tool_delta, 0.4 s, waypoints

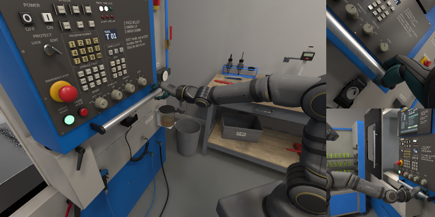R -43 295 610, -64 64 41, -54 -77 35, 15, tips 13 29 105, 18 58 107, 3 55 107. Camera 1465, -1 51 86, 100 3 0

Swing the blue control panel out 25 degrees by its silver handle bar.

R526463454500486512485t500506500i500494499m500495498
